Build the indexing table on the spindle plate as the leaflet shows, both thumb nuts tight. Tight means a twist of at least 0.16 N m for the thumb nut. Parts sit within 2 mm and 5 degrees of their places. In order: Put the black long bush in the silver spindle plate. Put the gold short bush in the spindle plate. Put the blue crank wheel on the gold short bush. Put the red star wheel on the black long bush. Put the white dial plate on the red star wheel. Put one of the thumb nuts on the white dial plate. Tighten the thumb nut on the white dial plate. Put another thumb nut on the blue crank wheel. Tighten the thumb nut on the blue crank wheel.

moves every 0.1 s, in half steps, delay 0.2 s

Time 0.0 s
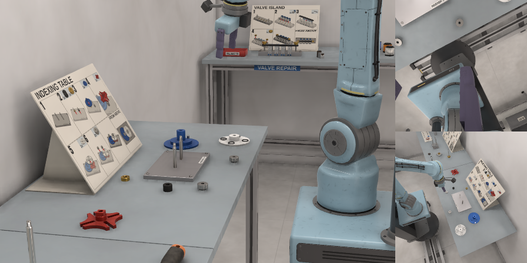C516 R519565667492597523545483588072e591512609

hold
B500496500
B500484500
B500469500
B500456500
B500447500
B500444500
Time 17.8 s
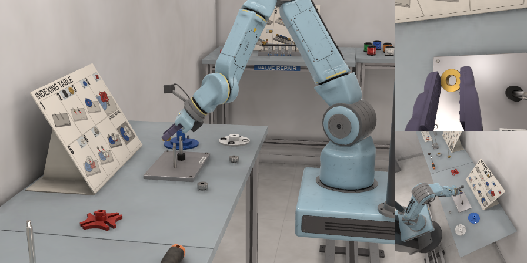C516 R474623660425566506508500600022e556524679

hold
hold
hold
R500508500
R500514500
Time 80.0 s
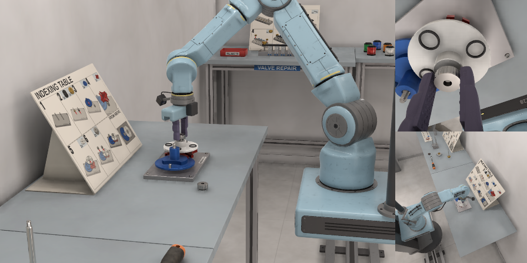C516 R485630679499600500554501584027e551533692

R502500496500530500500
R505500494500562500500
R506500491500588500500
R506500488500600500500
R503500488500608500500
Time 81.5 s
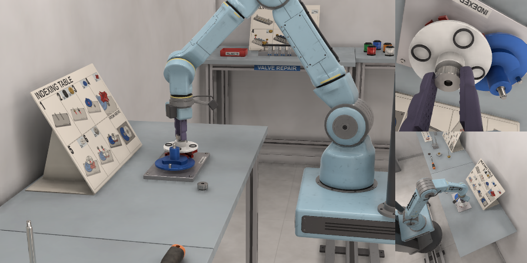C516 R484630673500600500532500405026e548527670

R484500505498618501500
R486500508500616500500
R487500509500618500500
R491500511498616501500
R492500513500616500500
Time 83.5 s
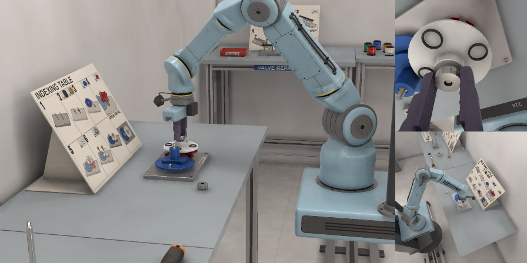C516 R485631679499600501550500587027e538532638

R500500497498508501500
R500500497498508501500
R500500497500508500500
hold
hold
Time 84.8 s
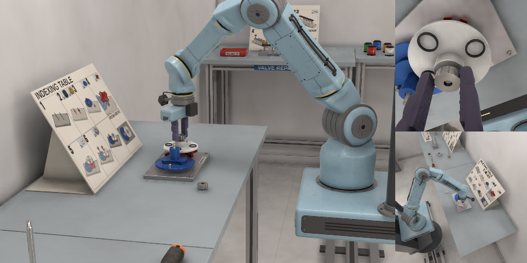C516 R485631679499600501560500580036e538533636

hold
R501490502
R505476504497502500500
R505468504
R502466503500500500500
R500476500
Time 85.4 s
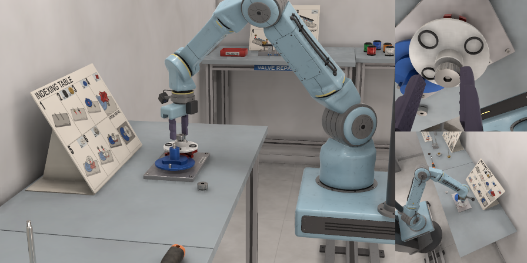C516 R485628679499600500561500579042e539532636

hold
hold
R500500500
hold
R502502489500486500500
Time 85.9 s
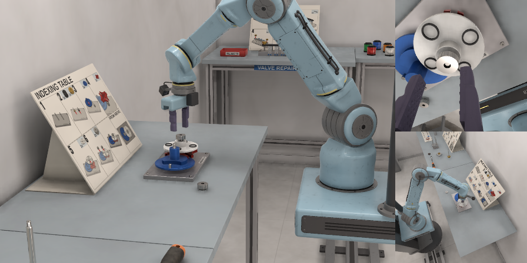C516 R486623680499600500561500579042e542530637

R504504475500466500500
R507506455500440500500
R509508441500420500500
R511508433500408500500
R509508431500406500500
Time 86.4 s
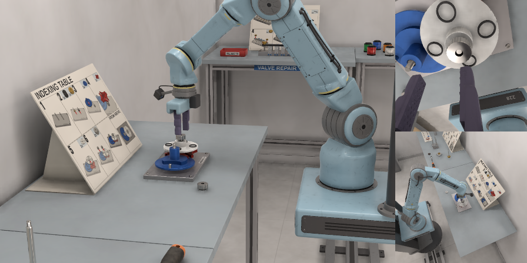C516 R487624673500600500532500595042e544528637

R509508431500404500500
R511508430500404500500
R511508430500404500500
R509510431500406500500
R509510431500406500500
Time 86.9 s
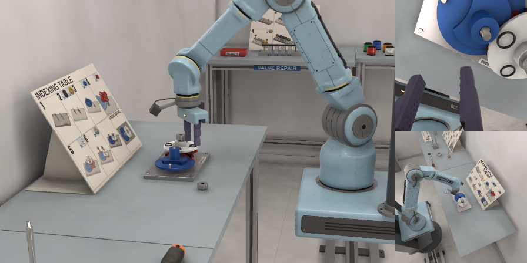C516 R489626654500600500445500584042e551524637

R509508431500406500500
R511510433500406500500
R509512434500406500500
R510516439499406498500
R509524441499404498500
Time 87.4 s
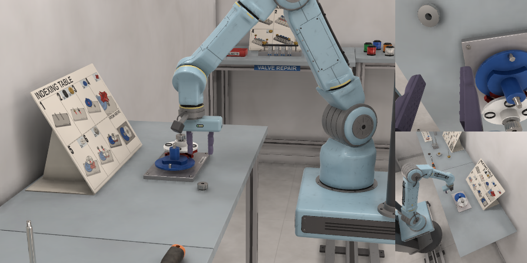C516 R492629635499600501400499509042e553523636

R506532451500406500500
R507538458500408500500
R504536472500424500500
R501532482498444501500
R501518492500470500500
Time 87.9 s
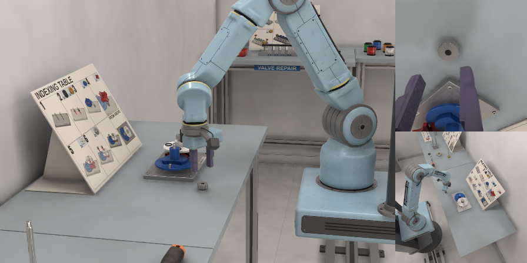C516 R494637621500600500430500429042e549526635

R500506497500490500500
hold
hold
R503512500
R506524501500500500496
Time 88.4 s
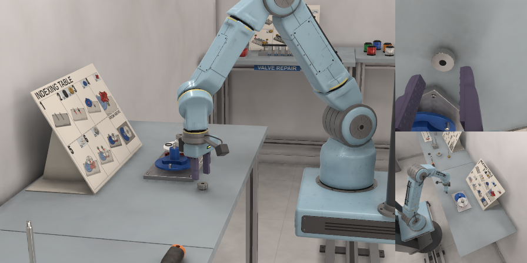C516 R494641619500600500445500416042e546528636

R507532502
R507530502500500500490
R505522504
R504514505
hold
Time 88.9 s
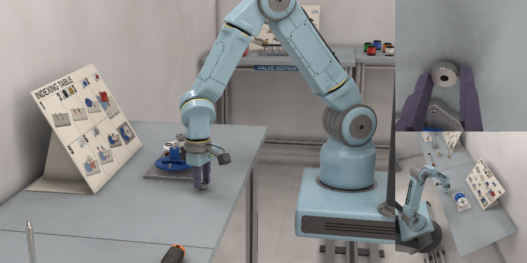C516 R496647620500600500445500416032e543530635

hold
R500500500500500500487
hold
hold
R500500500
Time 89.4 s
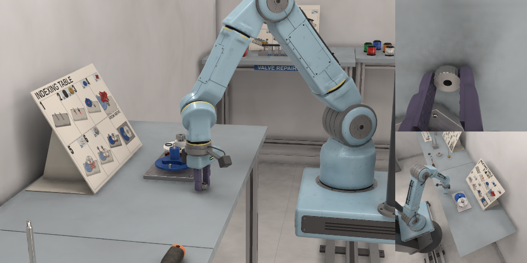C516 R496648620500600500445500416027e542530635

hold
hold
R497492510500482500500
R494484519500458500500
R488474531500434500500
R485468538500414500500
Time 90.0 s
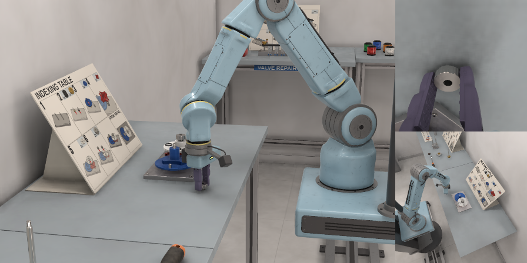C516 R496648621500600500450500414027e542530636

R485466543500406500500
R483468545500404500500
R482470543500404500500
R483470542500404500500
R483472542500406500500e507498557
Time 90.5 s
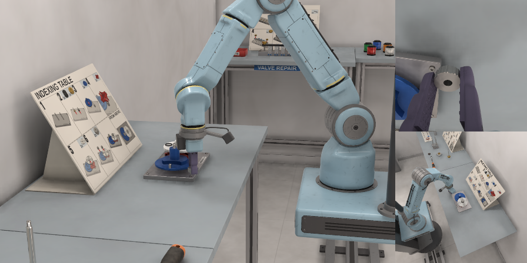C516 R492640631500600500524500403027e544527649

R485472543500406500500
R483474545500406500500
R483474542500408500500
R483474542500408500500
R485474541500408500500
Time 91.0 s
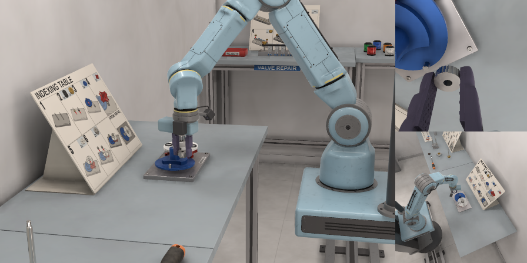C516 R487632643500600500591500458027e546527664

R485476541499408498500
R483480542499410498500
R483482542500406500500
R485484541500404500500
R488490534500412500500
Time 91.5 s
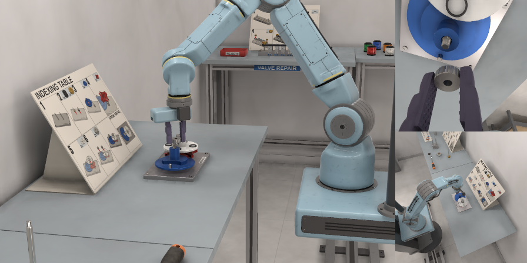C516 R483625654500600500591500541027e548528675

R490500524500432500500
R495504511500456500500
R498504504
R500500503500496500500
hold
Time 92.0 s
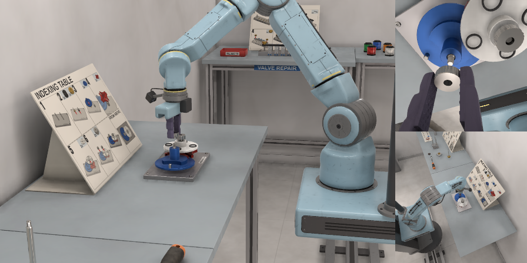C516 R480624662499600500543500590027e548531684

R500500500
R499502498
R499506498
R500508500
R502510499
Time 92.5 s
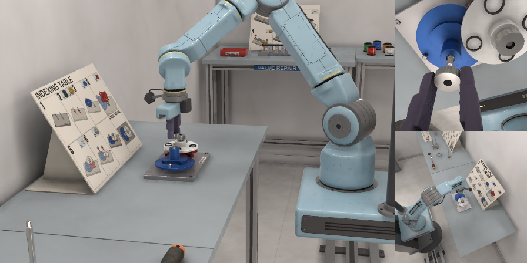C516 R480624662499600500542500591027e548531684

R502510499
R500510500
R500510500
R500510500
R500510500
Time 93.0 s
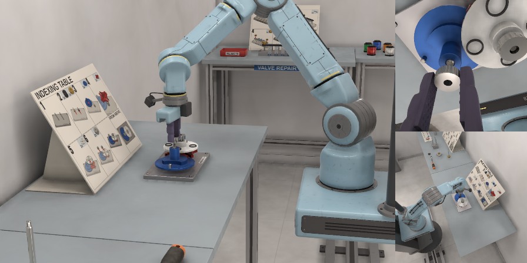C516 R480627662499600500542500591027e546532685

R500510500
R500508500
hold
R500500500
hold
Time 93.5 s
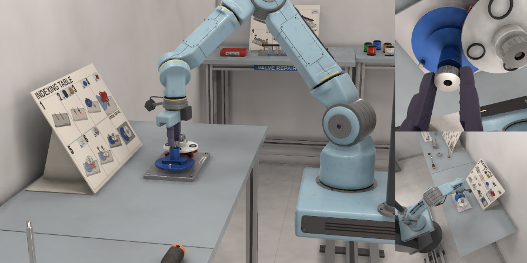C516 R480629662499600500542500591027e545533685

hold
R502500499500528500500
R505500496500558500500
R505500494498584501500
R506500491498598501500
R505500489500606500500
R502500489500608500500
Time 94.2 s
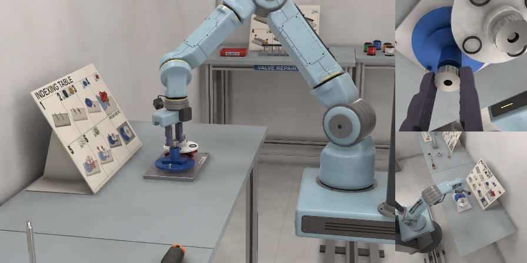C516 R481629661499600500573501569027e546531682

R499500488500608500500
R498500487500610500500
R493500488500612500500
R492500489500610500500
R490500490500612500500
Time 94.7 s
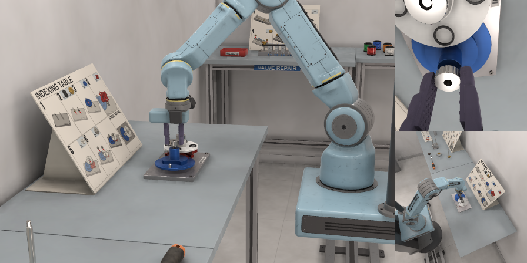C516 R482629658500600500597500474027e546528671

R487500492500614500500
R486500495500614500500
R485500496500612500500
R486500501500612500500
R485500503498612501500
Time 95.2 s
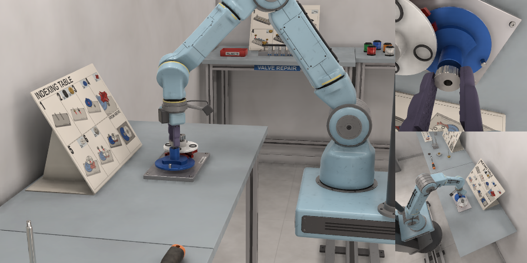C516 R480630656500600500525500403027e544528662

R486500505500612500500
R486498508500612500500e492504479
R490498510500614500500
R491498511500614500500
R495500514500612500500
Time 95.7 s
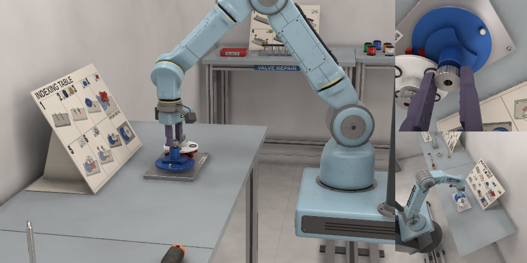C516 R477630657500600500429500430027e542528654

R498500514498612501500
R501500514499614498500
R502500513499612498500
R505500511500610500500
R507500510499614498500
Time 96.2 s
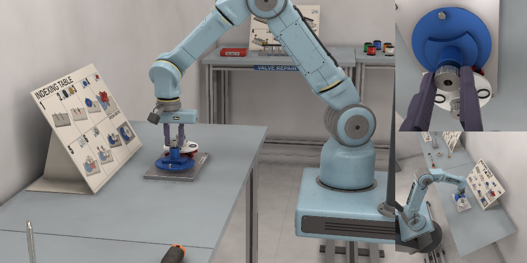C516 R476630660499600500404500529027e541529647

R509500509499612498500
R511500505499610498500
R511500502499612498500
R512500499499610498500
R509500499500596500500
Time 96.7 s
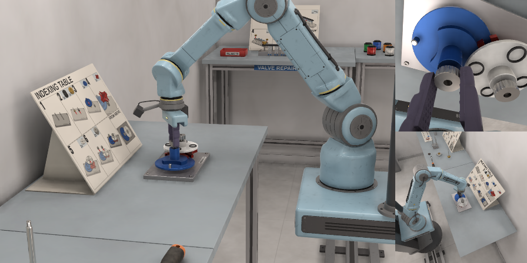C516 R478630662500600500477500597027e540531638

R506500498500572500511e499512461
R504500499500540500500
hold
hold
hold
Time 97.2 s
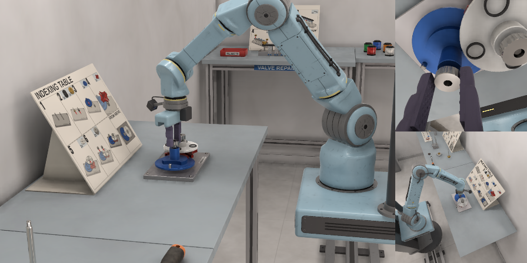C516 R481630662499600500550500587034e540533628

hold
hold
R498500507500472500500
R495502511500442500500
R489502508498416501500
R484500502500398500500
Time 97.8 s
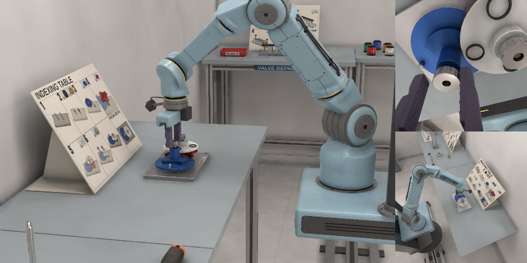C516 R480630663499600500537500593038e540533629

R482498499501390502500
R484498495500388503500
R486500491500386500500
R486500488500388500500
R489500485501388502500
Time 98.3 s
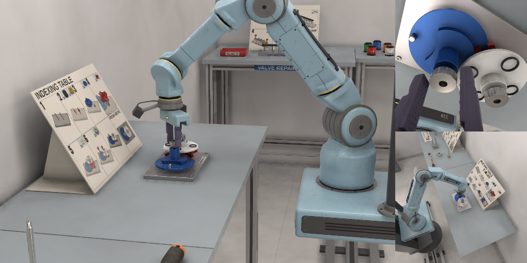C516 R476630663499600500444500583038e540531640

R494500485501390502500
R497500482500388500500
R500500483500388500500
R503498483501388502500
R507500482501390502500
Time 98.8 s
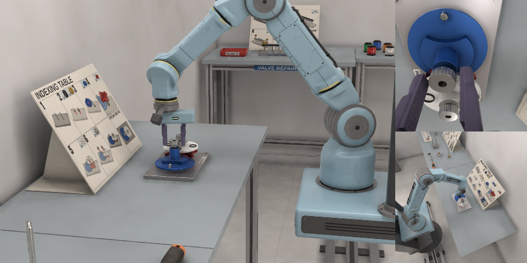C516 R474630659499600500400499491038e540530648

R512500486500388500500
R515500489500388500500
R516500491500388500500
R518500494501388502500
R519500499501388502500
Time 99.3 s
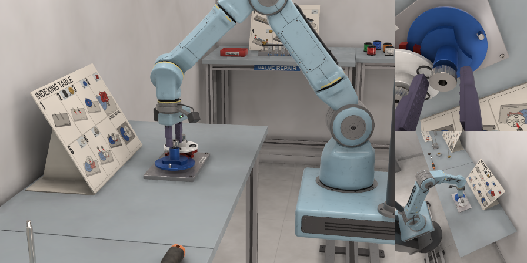C516 R477630655499600499458499409038e542529655

R517500503500388500500
R515500507502388499500
R515500511500390500500
R514500512500388500500
R511500515500388500500
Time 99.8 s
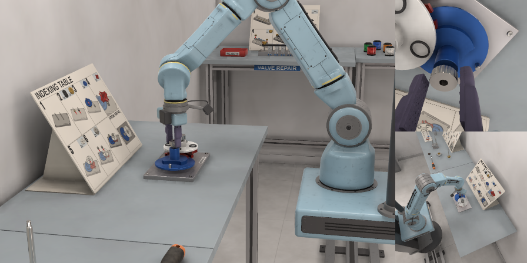C516 R481630655500600500559500419038e545527663

R506500515500390500500
R503500518500394500500
R499502518500392500500
R496502518500392500500
R492500516498394501500
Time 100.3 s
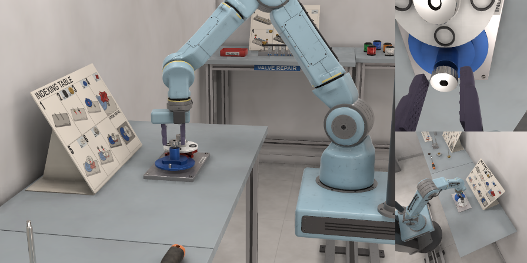C516 R483630659500600500600500509038e547528672

R489500513500396500497
R489500508500410500500
R490500503500430500488
R493500500500458500500
R496500495500484500500
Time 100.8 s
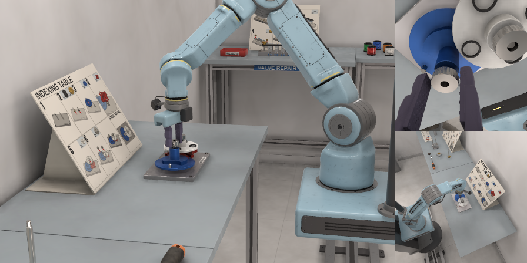C516 R481630662499600500552501585033e546532682

hold
hold
R503500498500528500495e500498497
R506500495500560500500
R509502491499584498500
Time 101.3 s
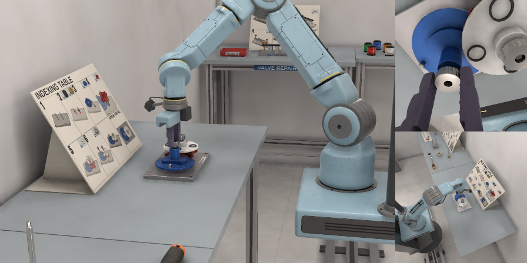C516 R480630662499600500544501590027e545533684

R507502490499598498500
R506502488500606500500
R505502486500606500500
R501502484500608500500
R498500484500610500500
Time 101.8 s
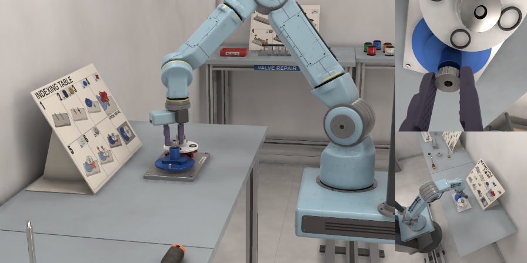C516 R482630660499600500597501526027e546530677

R494500485500612500500
R492500486500612500500
R489500488500612500500
R486500491498614501500
R484500492498612501500
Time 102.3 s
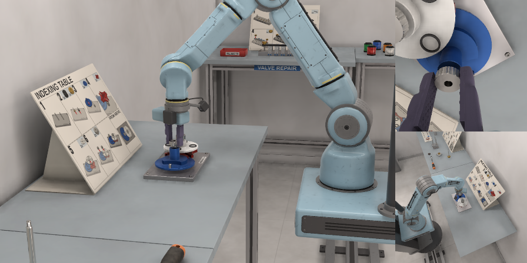C516 R482630657500600500571500430027e545528667

R484500495500610500500
R482500499500614500500
R482500503498614501500
R485500506498612501500
R486500508500612500500
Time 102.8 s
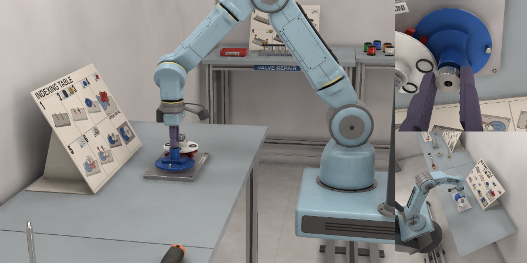C516 R478630656500600500473500404027e543528658

R488500511500612500500
R489500513500614500500
R493500515500612500500
R496500515500612500500
R499500516500612500500
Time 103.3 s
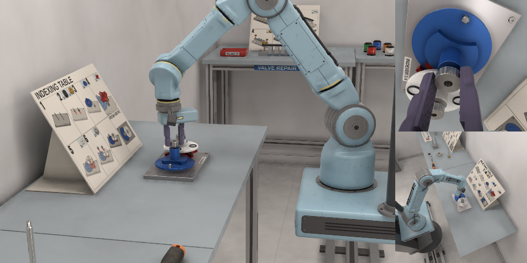C516 R476630658500600500403500476027e541529650

R503500515500614500500
R507500512499612498500
R508502511499612498500
R511502509499612498500
R512502506499612498500
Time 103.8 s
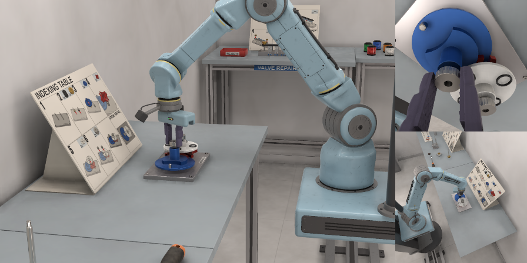C516 R477630661499600500431500573027e540530642

R514502502499614498500
R514502499499612498500
R512502499499592498500
R508502497499568498511
R506502498500540500500
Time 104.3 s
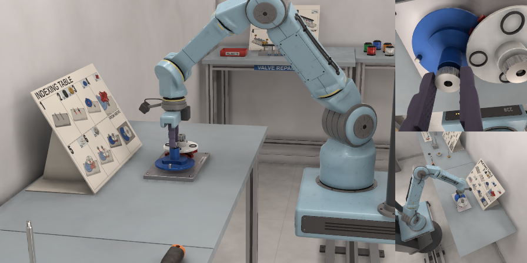C516 R480630662499600500528500596027e540533631

R504502499500514500500
hold
hold
hold
hold
hold
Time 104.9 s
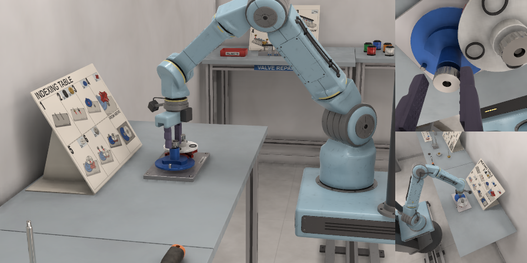C516 R481630662499600500551500586038e540534627

R496498505500472500500
R494498509500440500500
R490500510501416502500
R485500503501398502500
R482500499500388500500
R482498496500386500500
